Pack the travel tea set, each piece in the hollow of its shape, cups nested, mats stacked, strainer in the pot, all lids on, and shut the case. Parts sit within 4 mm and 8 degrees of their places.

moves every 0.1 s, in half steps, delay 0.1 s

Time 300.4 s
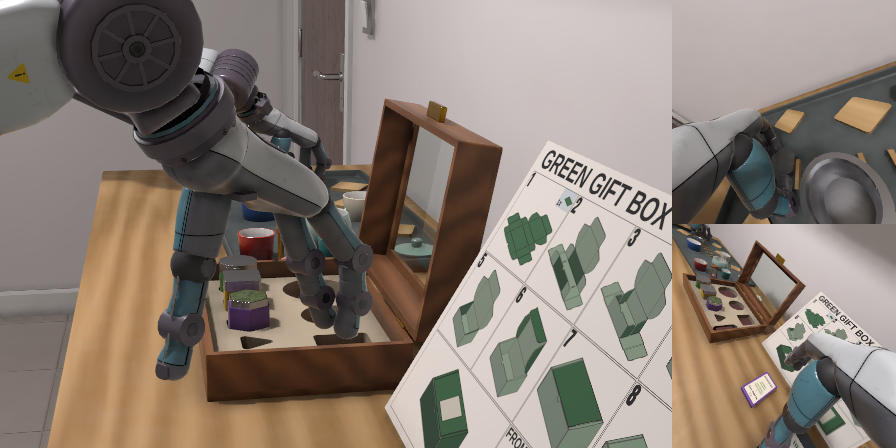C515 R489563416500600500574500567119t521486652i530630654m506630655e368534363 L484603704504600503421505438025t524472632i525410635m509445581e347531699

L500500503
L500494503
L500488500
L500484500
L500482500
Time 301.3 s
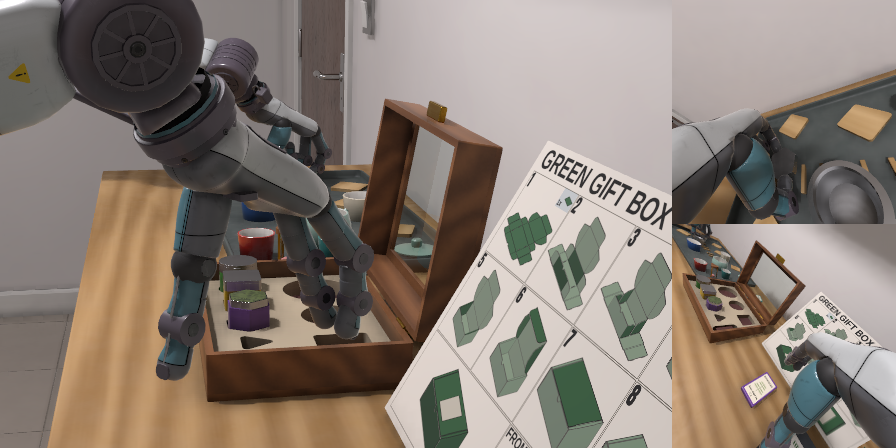C515 R489563416500600500574500567119t521486652i530630654m506630655e368534363 L484598704504600503422505438025t524472633i525410635m509445581e346530699

hold
hold
hold
L500480500
L499456502
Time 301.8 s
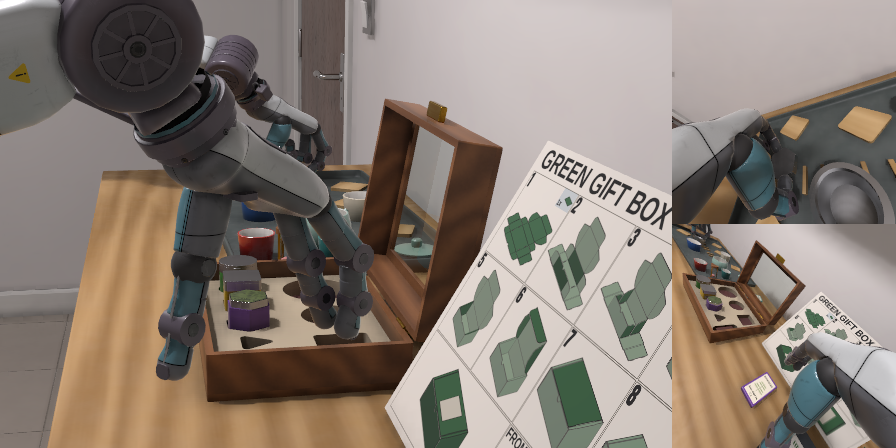C515 R489563416500600500574500567119t521486652i530630654m506630655e368534363 L484597704504600503421505438025t524472633i525410635m509445581e346529699

L499432502
L498420496e498476499
L500426479500502500500
L500446457t501498500
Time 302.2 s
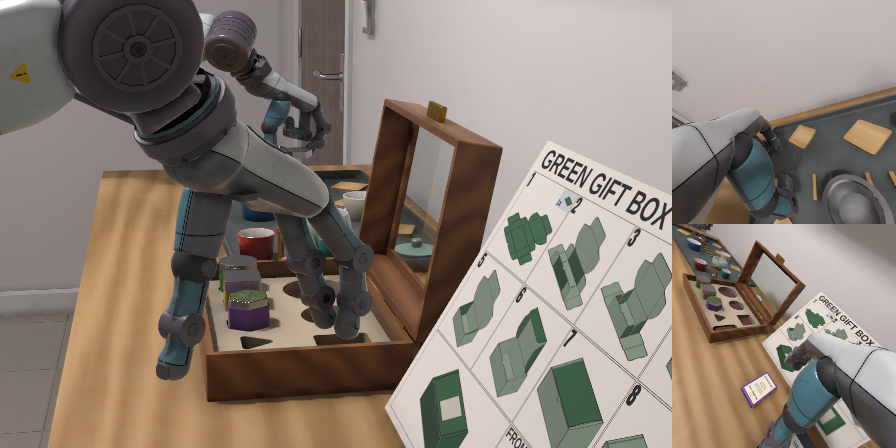C515 R489563416500600500574500567119t521486652i530630654m506630655e368534363 L483584705504600503422505438025t524472633i525410635m509445581e345526699

L499474435502504501500
L500488418502506501500e508490497
L498500408499508502500
L498500405499506502500
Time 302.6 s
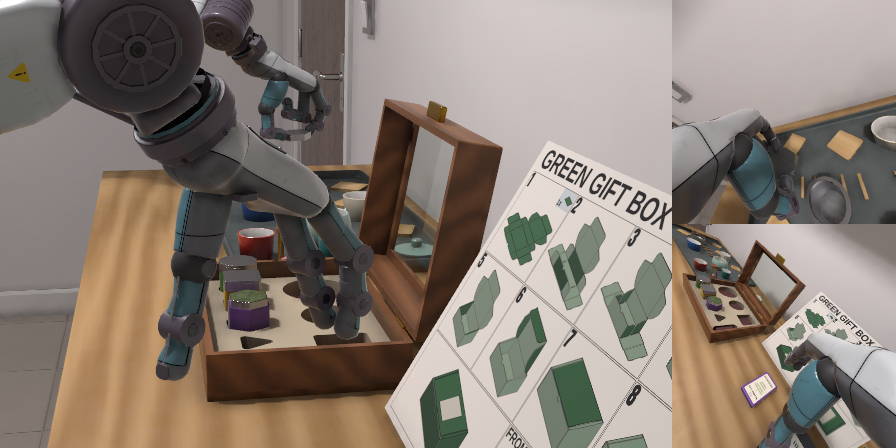C515 R489563416500600500574500567119t521486652i530630654m506630655e368533363 L483576691504600504420506441025t525473633i525410635m509445581e346524698

L497500407499506502500e518494495
L498500405499508502500
L498500405499508502500
L498502405499506502500e531490490
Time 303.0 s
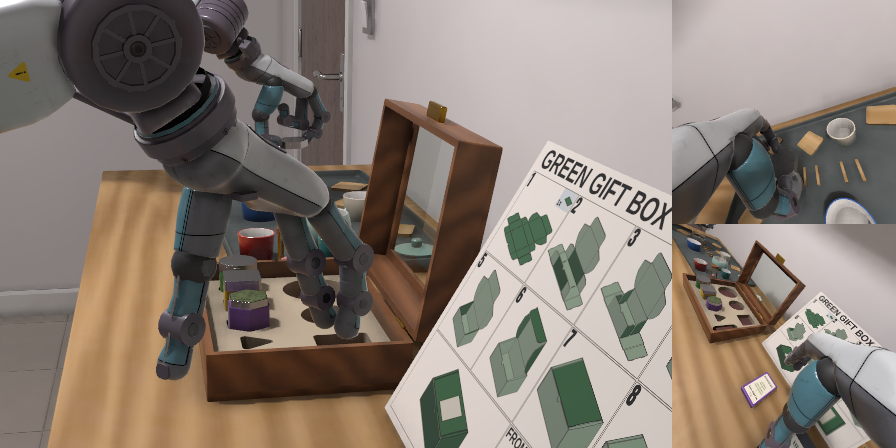C515 R489563416500600500574500567119t521486652i530630654m506630655e368533363 L482576671504600503417505445025t525473633i525411635m509445581e350523697

L498502405499506502500
L498500405500506500500
L498500405500508500500e537488485
L498500405499508502500
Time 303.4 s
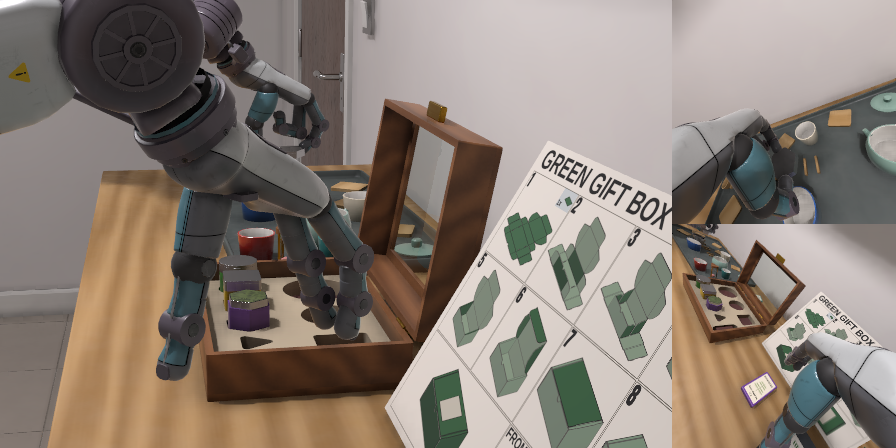C515 R489563416500600500574500567119t521486652i530630654m506630655e368533363 L482576650504600503414505449025t525473633i525411635m509445581e357521695

L500498404499506502500
L500500404497506500500e550488477
L498502405499506502500
L498502405500508500500
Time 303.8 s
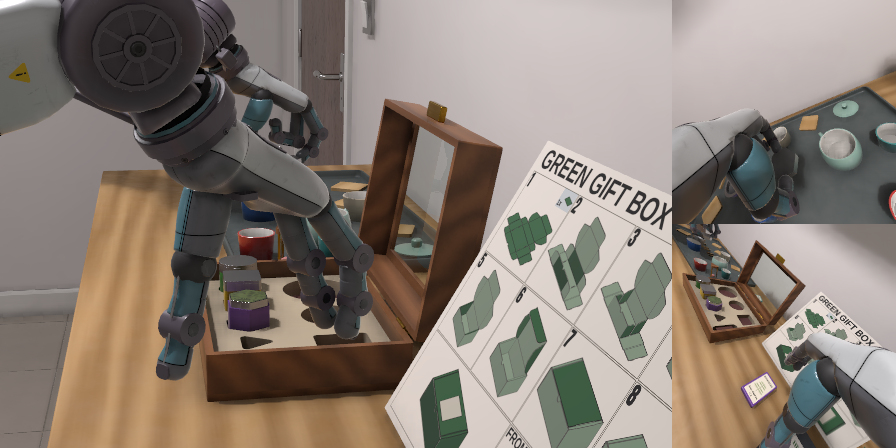C515 R489563416500600500574501567119t521486652i530630654m506630655e368533363 L481576629504600502412505453025t525473633i525411635m509445581e366519691

L497506404499508502500e553490470
L500500404497506500500
L498498405500506500500
L497498404500508500500e557490462
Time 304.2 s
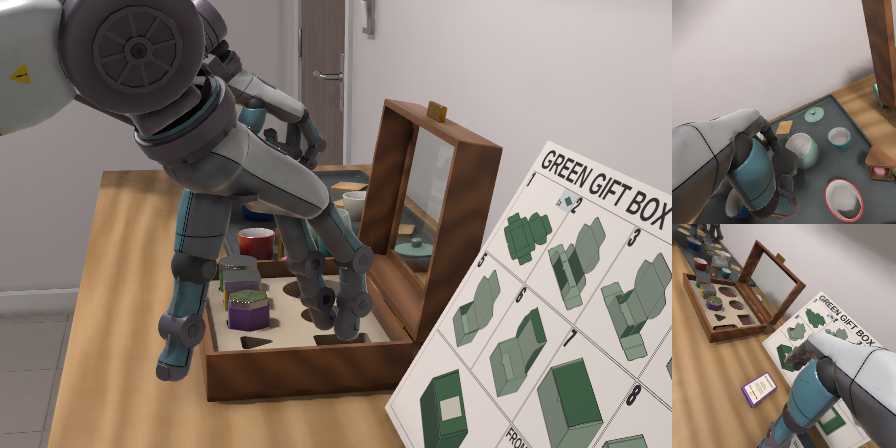C515 R489564416500600500574501567119t521486652i530630654m506630655e368534363 L481577608504600501410504458025t525473633i525411635m509445581e378517684

Re498496499 L495502405499508502500
L498500408499506502500e557484454
Re502506501 L498504408500506500500
L501496405498508499500
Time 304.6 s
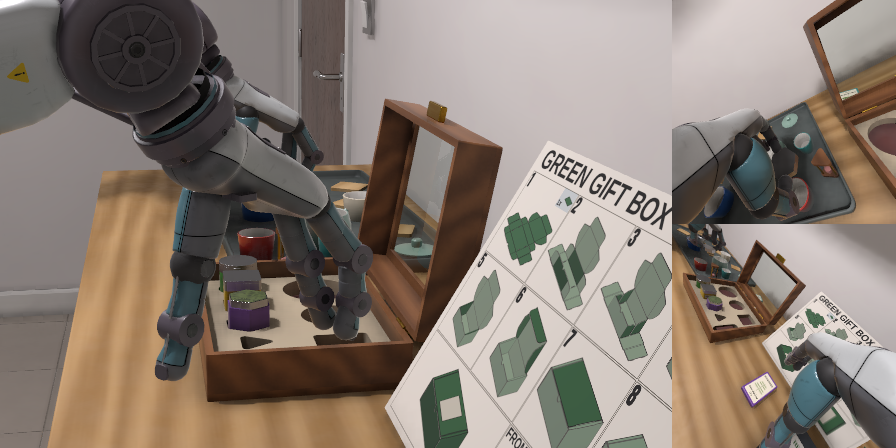C515 R489564417500600500574501567119t521486652i530630654m506630655e368534363 L480577588503600501407504462025t525473633i525411635m509445581e391515675

L500500404498508499500
L497506407500506500500
L500500406500506500500e556496440
L498500405499506502500
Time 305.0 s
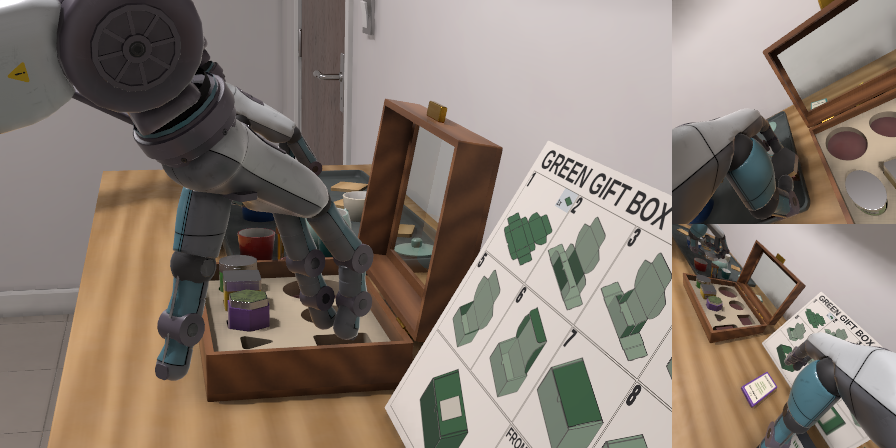C515 R489563416500600500574501567119t521486652i530630654m506630655e368533363 L479577567504600501406504467025t525473633i525411635m509445581e403513663

L498500405500506500500e551490433
L497500407498508499500
L498500405498508499500e545494431
L500502406498506499500
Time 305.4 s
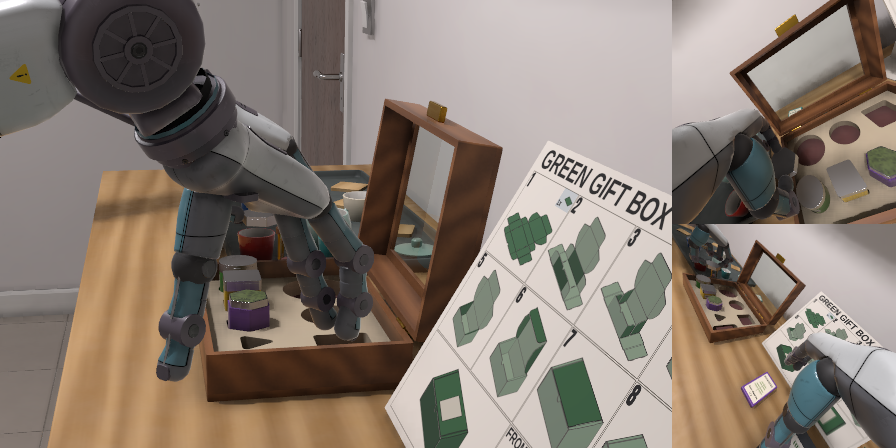C515 R489564416500600500574501567119t521486652i530630654m506630655e368534363 L479577546504600500404504472025t525473633i525411635m509445581e414512648

L498504405500506500500
L497504407500508500500e538498427
L496504411498508499500
L496510419498506499500
